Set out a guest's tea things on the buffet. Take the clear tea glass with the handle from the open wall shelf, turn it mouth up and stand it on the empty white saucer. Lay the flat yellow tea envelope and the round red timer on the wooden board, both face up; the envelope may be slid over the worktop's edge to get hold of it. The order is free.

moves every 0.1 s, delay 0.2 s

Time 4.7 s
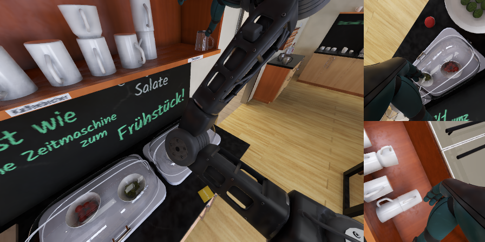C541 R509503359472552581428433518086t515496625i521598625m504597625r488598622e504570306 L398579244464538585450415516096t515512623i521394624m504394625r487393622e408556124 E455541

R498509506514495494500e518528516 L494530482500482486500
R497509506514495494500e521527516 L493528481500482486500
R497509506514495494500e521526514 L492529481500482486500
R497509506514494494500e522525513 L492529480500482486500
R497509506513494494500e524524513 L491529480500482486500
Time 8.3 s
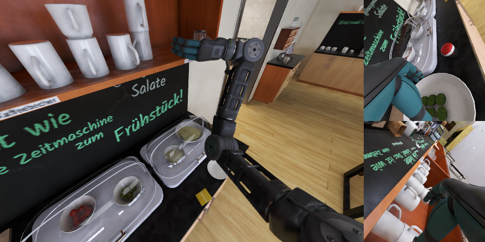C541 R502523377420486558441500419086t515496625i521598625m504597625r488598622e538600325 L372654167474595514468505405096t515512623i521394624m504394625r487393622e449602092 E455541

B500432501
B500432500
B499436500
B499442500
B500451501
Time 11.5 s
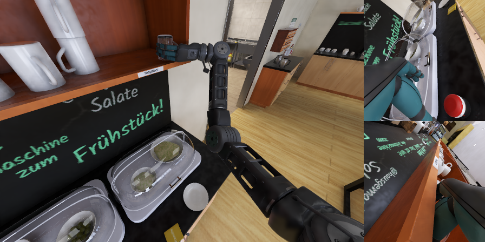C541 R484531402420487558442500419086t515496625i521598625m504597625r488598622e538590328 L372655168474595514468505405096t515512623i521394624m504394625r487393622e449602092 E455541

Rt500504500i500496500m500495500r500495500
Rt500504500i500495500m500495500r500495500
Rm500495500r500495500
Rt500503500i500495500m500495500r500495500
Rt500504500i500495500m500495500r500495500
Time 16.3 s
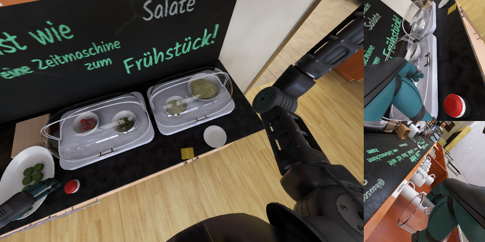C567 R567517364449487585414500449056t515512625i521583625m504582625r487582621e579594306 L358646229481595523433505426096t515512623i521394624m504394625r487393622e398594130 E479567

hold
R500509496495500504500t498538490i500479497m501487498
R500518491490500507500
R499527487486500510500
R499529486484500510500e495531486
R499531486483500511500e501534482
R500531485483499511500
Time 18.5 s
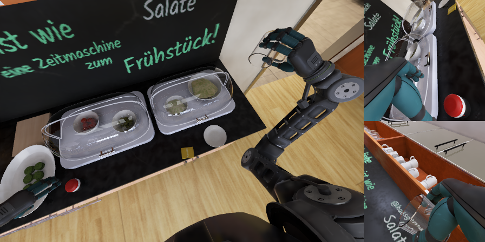C567 R566572338441536572446416498056t514511624i521583625m504582625r487582622e581643259 L358647230481595523433505426096t515512623i521394624m504394625r487393622e398594130 E479567

R500532487483500511500e519503448
R500532486483500511500e520499448
R500532486483499511500t502539490m500487497e520495449
R501532486483499511500e520491451
R501532487483500511500e520488453
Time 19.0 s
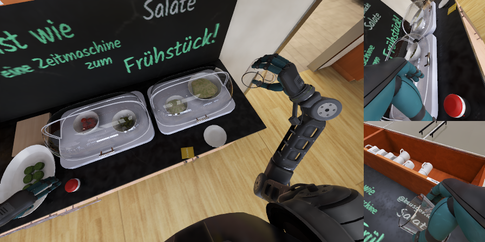C567 R566589331433544560464410525056t514511624i521583625m504582625r487582622e591646232 L358646230482595523433505426096t515512623i521394624m504394625r487393622e398594130 E479567

R500533487483500511500e516487457
R500533486483500511500e513486461
R500533487483500511500e510485465
R501533487483500511500e512484468
R501533487483500511500e512483471
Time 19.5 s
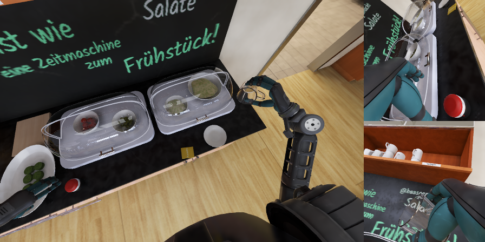C567 R566605323424545546481416551056t514511624i521583625m504582625r487582622e599640210 L358646230482595523433505426096t515512623i521394624m504394625r487393622e398594130 E479567

R501533486483500511500e513482474
R500533486483500511500e512481477
R500533486483500511500e507485481
R500533486482499511500
R500534486482499511500t503539490
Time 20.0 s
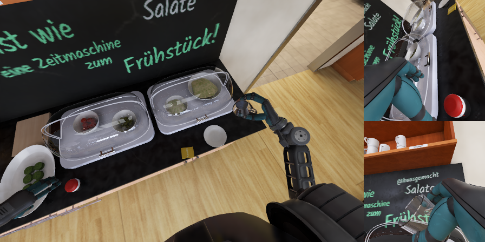C567 R566622316415541534496432574056t514511624i521583625m504582625r487582622e605631196 L358646230481595523433505426096t515512623i521394624m504394625r487393622e398594130 E479567

R500534486483500511500
R500534486483500511500
R500533486483500511500
R500533487483500510500
R501534487483500510500e503494494
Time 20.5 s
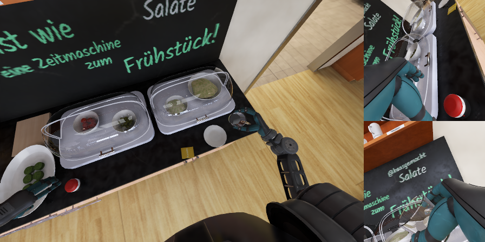C567 R565638309408532522507458590056t515511625i521583625m504582625r487582622e604628188 L358646230481595523433505426096t515512623i521394624m504394625r487393622e398594130 E479567

R500534486483499511500e504494496
R500531487484500510500e503495497
R500527488486500509500e502497498
R500521491489500507500
R500514494493500504500
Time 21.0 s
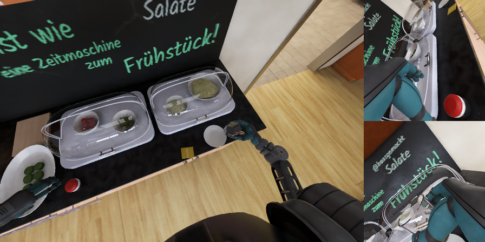C567 R565655301403519514512487598056t515511624i521583625m504582625r487582622e604625186 L358647230481595523433505426096t515512623i521394624m504394625r487393622e398594130 E479567

R500507497496500502500
R500502499
hold
hold
hold
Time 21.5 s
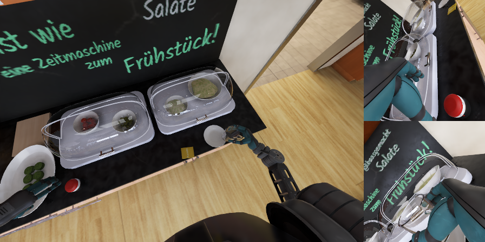C567 R565661298402513513513500599056t515511624i521583625m504582625r487582622e605625185 L358646230481595523433505426096t515512623i521394624m504394625r487393622e398594130 E479567

R491505504 L500505500t500496501i500505501m500505500r500505500
R481511508 L500511499
R471516512e500511515 L500516499i500506501m500505500r500505500
R469519513e502511518 L500519499t500497501i500501500m500501500r500504500
R477523510e498511516 L501521499t500489502i500505501m500502500
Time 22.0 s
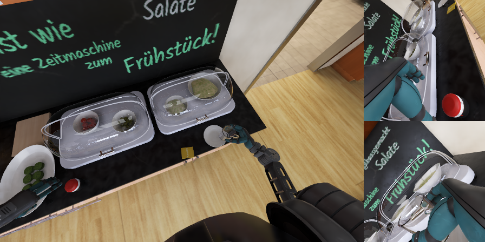C567 R560664300402513513513500599056t515511624i521583625m504582625r487582622e604627187 L358649230481595523433505426095t515508624i521399625m504398625r488398622e398594130 E479567

R487524506e496510513 L501522499t500497500i500501500m500503500
R495521501e499506509 L500519499t500491501i500505501
R499515500e502503507 L501517499t500484501i500510501m500506500
R500510500e501502505 L501512500t500503499i500499499m500501500
R500508500 L500509500m500499500
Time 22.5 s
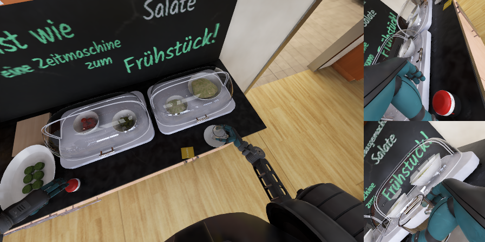C567 R552674304402513513513500599056t515511624i521583625m504582625r487582622e603632194 L358659229482595523433505426082t515500625i521404626m504402625r488401622e398595131 E479567

R501505500
Li500497500
hold
hold
hold
Re495502499
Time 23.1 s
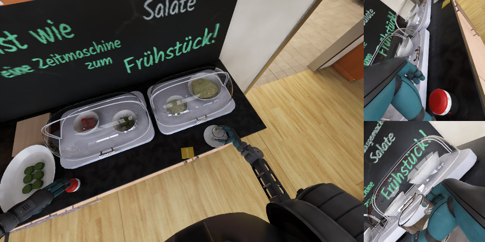C567 R552677304402513513513500599056t515511625i521583625m504582625r487582622e603632195 L358662229481595523433505426088t515504624i521401625m504402625r488401622e398596132 E479567

Re485506497
Re477509496
Re473510496
Rt501528495i499486498m501491498r500496499e475508497
Rt500508500i500496500m500497500r500499500
R500500500t500499500i500501500m500501500r500501500e500500501
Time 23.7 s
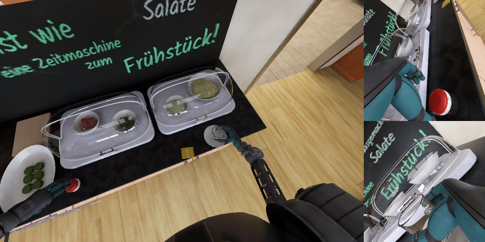C567 R552677304402513513513500599056t515511625i521583625m504582625r487582622e595635193 L358662229481595523433505426088t515504624i521402626m504402625r488401622e398596132 E479567

Rt500497500i500503500m500503500r500504500 L501501500
Rt500495499i500506500m500506500r500506500
Rt500482499i500519500m500519500r500517500
Rt500484499i500513500m500514500r500513500
Rt500491500i500507499m500508500
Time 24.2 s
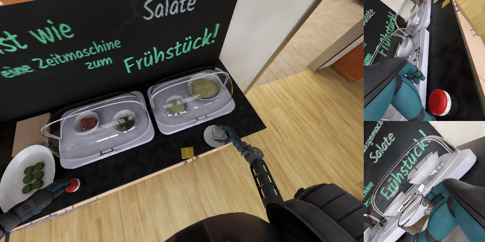C567 R552677304402513513513500599063t515507624i521586625m504585625r487586622e592636193 L358663229482595523433505426088t515504624i521402626m504402625r488401622e398596132 E479567

Ri500499499
Rt500502501i500504499
Rt500502500i500505498
hold
R501497500i500500499
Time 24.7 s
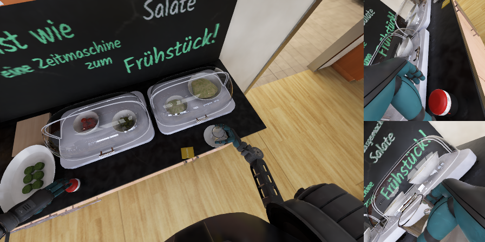C567 R552677304402513513513500599088t515494624i521596627m504598626r487598622e592636193 L358663229482595523433505426088t515504624i521402626m504402625r488401622e398596132 E479567

R503486500i500499500
R507473499
R511459498i500499500
R510452498
R497454499500499497500e523481489
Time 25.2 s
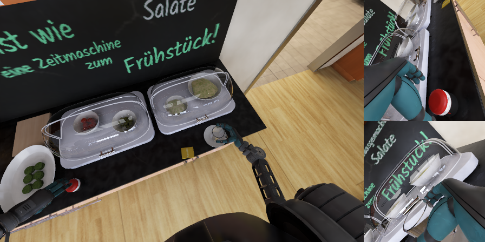C567 R553672304402513513513500599088t515495624i521599626m504598626r487598622e595634191 L358662229482595523433505426088t515504624i521402626m504402625r488401622e398596132 E479567

R480464499500499493500e524483494
R460482500500498489500e524488503
R450496500501498488500e524493513
R451503500501498488500e526495520
R460504499501499489500
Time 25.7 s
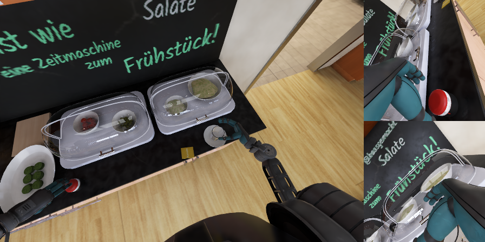C567 R548654303403523511511500599088t515495624i521598625m504598626r487599622e606626187 L358662229482595523433505426088t515504624i521402626m504402625r488401622e398596132 E479567

R465503498500499490500
R462503497501498489500
R457505497500498487500
R454506496500498485500e437529488
R454507494500498482500e446523496
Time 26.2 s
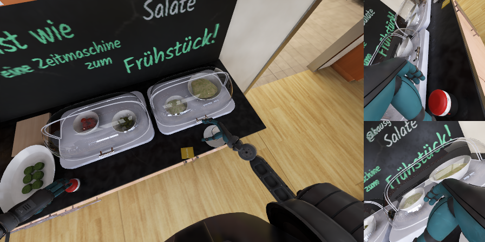C567 R527657302409541508508497600088t515495624i521598625m504598626r487599622e611628195 L359663229482595523433505426088t515504624i521402626m504402625r488401622e398596132 E479567

R456508493500498480500e460518504
R460508491500498479500e469514509
R464508490501497479500e476511511
R471508488501497479500e485510514
R478509486500497479500e493509517 L500500500
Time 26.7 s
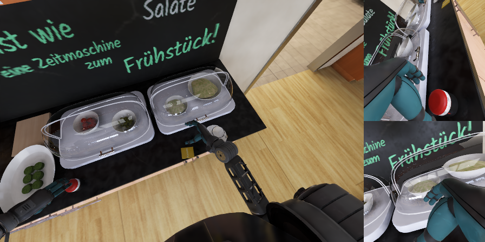C567 R505661299425566505503496600088t515495624i521598625m504598626r487599622e586638194 L358662229481595523433505426088t515504624i521402626m504402625r488401622e398596132 E479567

R486509484500497479500e501508520
R492509483500497479500e506507523
R498510481500497479500e512507526
R504510480500497479500e516505528
R512510478500497479500e516502522
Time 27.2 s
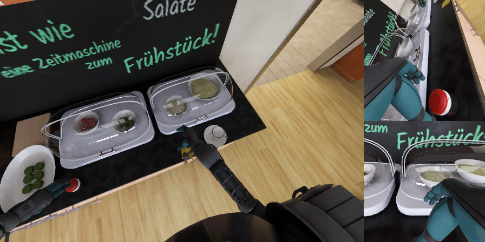C567 R496666292452588502496495600088t515495624i521598625m504598626r487599622e583643202 L358662229481595523433505426088t515504624i521402626m504402625r488401622e398596132 E479567

R518510477500497480500e512499509
R522510477500497481500
R524509478500497483500
R521507483500498486500
R516505488499499490500
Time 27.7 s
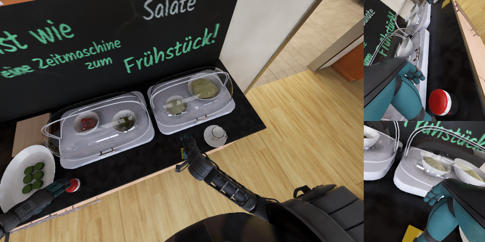C567 R503671281485599501490497599088t515495624i521598625m504598626r487599622e590643210 L358662229482595523433505426088t515504624i521402626m504402625r488401622e398596132 E479567

R508502494
hold
hold
R500500500
Rt500502500i500499500r501499500
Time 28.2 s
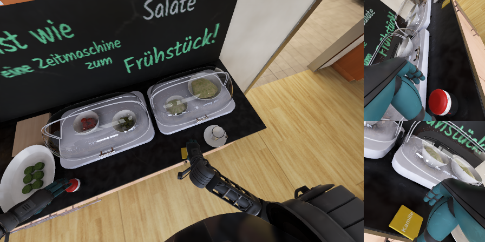C567 R511673275500600501488499599088t515495624i521598625m504598626r487599622e593642207 L358662229482595523433505426088t515504624i521402626m504402625r488401622e398596132 E479567

R498507501t500506501i500498501r501496500 L502508501
R495518504t501518502i500491502m500495500 L504519503e499506504
R494521505500501500500t500507501i500497501m500499500 L504523504e499507505
R496515504t501518500i500490500m500495500 L503517503e499505504
R498509502t500497499i500504499m500499500 L501510502e498502503
R499508501t500510499i500496500m500494499 L500509501e498502503
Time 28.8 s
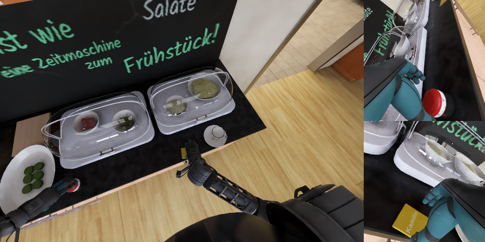C567 R509679277500600500489500599072t515507626i521592627m504596626r488595622e592642208 L360669230482595523433505426088t515504624i521402626m504402625r488401622e397598133 E479567

R499507501t499486499i500505499m500500499 L500508502e498503504
R499507501m500501500 L499508501e495496503
R499508501 L497505499e482469504
R498508501 L498506500e467443513
R498508501500501500500 L501513505e462444527
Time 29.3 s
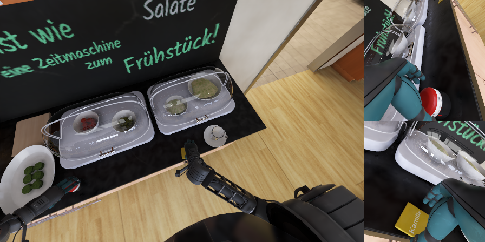C567 R509683277500600500489500599077t515502625i521593626m504594625r488595622e591642208 L360673231482595524433505426088t515504624i521402626m504402625r488401622e396598134 E479567

R499511501 L501523508e469465533
R501512501 L499526507e475479535
R500512500 L496524505
R499509500 L496519504
R500504500 L498510503
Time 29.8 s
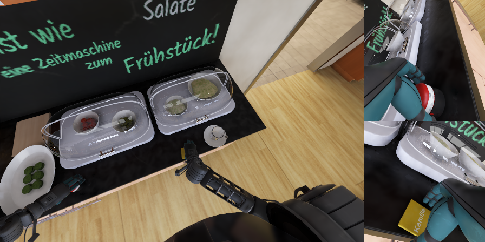C567 R508689278500600500490500599080t515499625i521594626m504594625r488595622e591643209 L359682233481595523433505426088t515504624i521402626m504402625r488401622e381578146 E479567

L500504500
hold
Rm500502501
hold
hold
R500502499t500504500i500496500m500495501r500496500 L500499502t500494500i500504500m500505500r500505500
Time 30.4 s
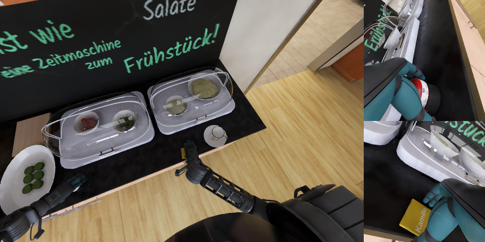C567 R508690278500600502490498599080t515499625i521594626m504593625r488595622e591643209 L358686234481595524433505426088t515504624i521402626m504402625r488401622e377575154 E479567

R500500499 L499500503
Rt500504500m500495500r500496500 Lt500494500i500504500m500505500r500505500
Rt500504500i500496500m500495500r500495500 Lt500495500i500504500m500505500r500505500
Rt500504500m500495500 L500500499t500494500i500504500m500505500r500505500
Rt500504500i500496500m500495500r500495500 Li500504500m500505500r500505500
Rt500504500i500496500m500495500r500495500 Lt500495500i500504500m500505500r500505500
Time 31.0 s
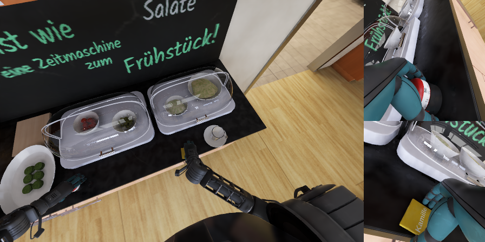C567 R508689278500600501490499599070t515504625i521589626m504590625r488589622e591643209 L358686235481595524433505426074t515497624i521408626m504408625r488408622e376575155 E479567

R500500499t500504500i500496500m500495500r500495500 Lt500495500i500504500m500505500r500505500
Rt500504500i500496500m500495500r500495500 Lt500495500i500504500m500505500r500505500
R500499500t500504500i500496500m500495500r500495500 Lt500496500i500504500m500505500r500505500
Rt500502500i500499500m500499500r499497500 Lt500496500i500504500m499500500r500505500
R500498500t500507500i500497500m500499500 Lt500501500i500504500m500499500r500505500
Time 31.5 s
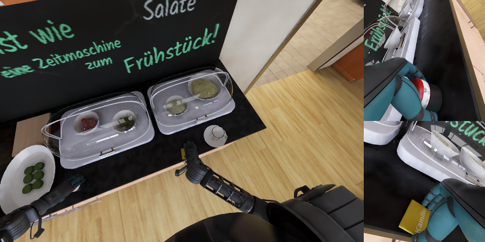C567 R508689278500600501490499599060t515508625i521584626m504584625r488581622e591643209 L358686235481595524433505426060t515489624i521414626m504415625r488416622e376575155 E479567

Ri500498500 Li500504500r500505500
R500499500t500508500i500496500m500498500r500499500 Lt500495500i500502500m500503500r500501500
R500499500i500495500m500496500r500498500 Lt500486499i500505500m500505500
R500499500t500507499r500497500 L500499500t501480498i500508499m500506499
R500498500t501508499i500495499m500495499r500496500 L500497500t501482498
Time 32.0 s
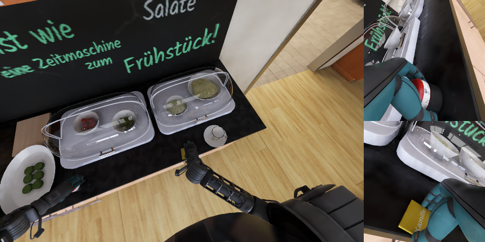C567 R508688278500600500490500599054t515513625i521581626m504583625r487579622e591643209 L358686235481595524433505426058t515489624i521417626m504416625r488421622e376575155 E479567

R500497500t501508499i500495499m500495499r500496500 L500495500t501482498i500511499m500507499r500502500
R500495500t501509499i500494499m500494499r500496500 L500492500e500497496
R499492501t500511498i500493499m500494499 L500489501
R497487503t501512498m500494499 L501485501r500502500
R495482506t501513498i500493499m500493499 L500480501
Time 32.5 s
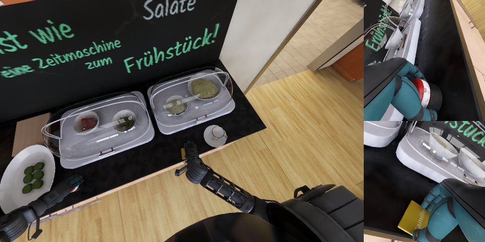C567 R508687278500600500490500599047t515517624i521577625m504580625r487573622e591643208 L358683235481595524433505426056t516487625i521417625m504416625r488421622e377574154 E479567

R494476508t501515498i500492499e494506514 L500475500e506493486
R493471510t501516497i500491499e496507526 L501471501
R492469512501498500500e494507527 L512469508500501499500
R492470512500497500500e489506521 L524467515500502499500
R491469513500496500500e486507522 L534466519500503500500
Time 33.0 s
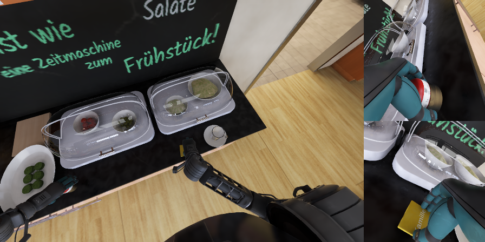C567 R505676281500600501490499599046t515516624i521577625m504579626r487572622e588645214 L358672235481595523433505426056t516487625i521417625m504416625r488422622e380571148 E479567

R490466514500496500500e487506533 L537464521500503500500
R489464515500496500500e484505536 L538463523500503500500
R490463516500496500500 L537462523500503499500
R489463515500495500500 L537462522500504499500
R489463515500495500500 L538463522
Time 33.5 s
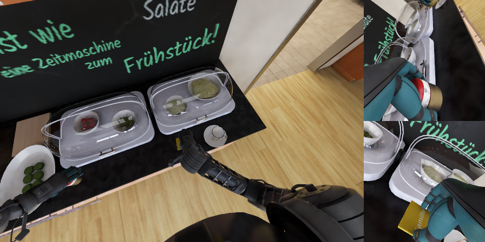C567 R501659288500600501483499599046t515517624i521577625m504580626r487572622e582648228 L375655245482595524429504429056t516487625i521417625m504416625r488422622e382567143 E479567

R489463517500496500500 L538465525501503500500
R490464518500496500500 L538467528501503500500
R490466520500495499500 L537470532500504499500
R489468522500495499500 L537473535500504499500t499482497i499510499m501507499r500502500
R489470526500495500500 L536477539
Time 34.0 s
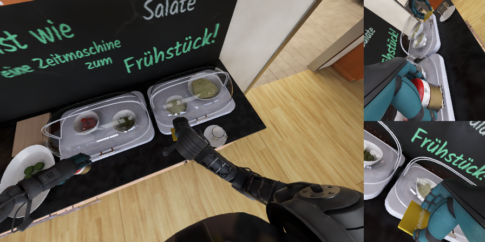C567 R495641296499600501475499597046t515517624i521577625m504580626r487572622e568648240 L394637257483595525426505433056t516487625i521417625m504416625r488422622e381564145 E479567

R489473528500495500500e477489533 L535480541501503500500
R489476531500495500500e487486541 L534485544501503500500
R489479534500495500500e497482548 L532488547500503500500
R490483536500495501500e505479549 L530491548500502499500e490509559
R491486538500495501500e510477546 L529493549
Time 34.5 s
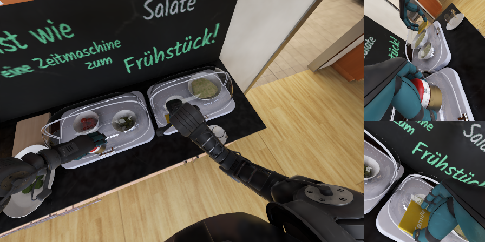C567 R490627310500600501467499594046t515517624i521577625m504580626r487572622e556644257 L411627278485595526422505437056t515487624i521417625m504416625r487422622e373569165 E479567

R491490538500495500500e512476542 L528494549
R491493540501495500500e514474538 L529495549
R492497540501496501500e513476532 L529495549
R492498540500496501500e505481524 L529495549
R492499540500496501500e497485517 L529495549
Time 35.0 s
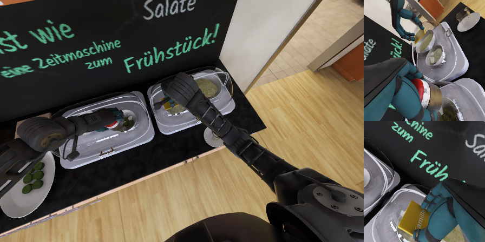C567 R485621329500600501459499591046t515517624i521577625m504580626r487572622e560632280 L426624302486596526421505438056t515487624i521417625m504416625r487422622e371573195 E479567

R491498540500495501500 L529494549
R492499539501495500500 L529494549
R493499537501496500500e497482516 L529494548
R494499533501497501500e502480517 L526495545
R495499528500497501500e502482514 L523496541
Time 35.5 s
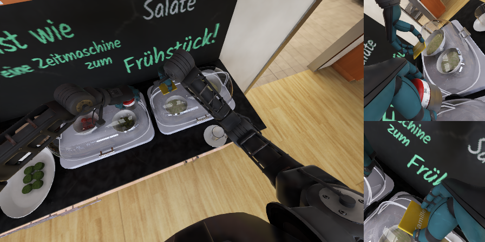C567 R481621349500600501452500588046t515517624i521577625m504580626r487572622e559623289 L440622327486596526422505438056t515487624i521417625m504416625r487422622e379574223 E479567

R496500520 L518497532
R497500514500498500500 L513497522
R498500508 L506498511
hold
hold
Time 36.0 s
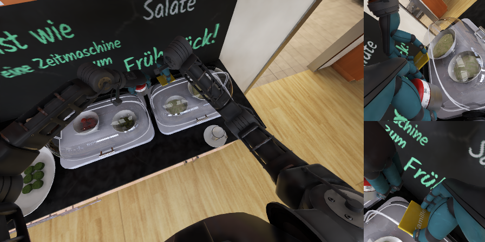C567 R479620360500600500448500585046t515517624i521577625m504580626r487572622e558615295 L450621344486596526422505438056t515487624i521417625m504416625r487422622e392575240 E479567

hold
hold
hold
L499500500
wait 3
B500502500
B500506500
B500511500
